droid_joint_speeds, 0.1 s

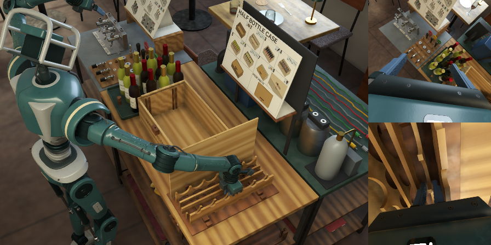R joints 72 70 -104 51 -74 62 -7, 408 -630 34, 0 0 -100, -26 -97 0, 17. L joints 142 57 -97 114 91 -101 -109, 432 285 527, 61 22 -76, 34 -94 0, 110. Torso joints 508. Base. Camera -400 -1208 1483, 48 51 -72, 72 -69 0

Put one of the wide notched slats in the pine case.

[0.00, 0.00, 0.00, 0.00, 0.00, 0.00, 0.00, 1.00, 0.00, 0.00, 0.00, 0.00, 0.00, 0.00, 0.00, 0.00, 0.000, 0.000, 0.000, 0.00]
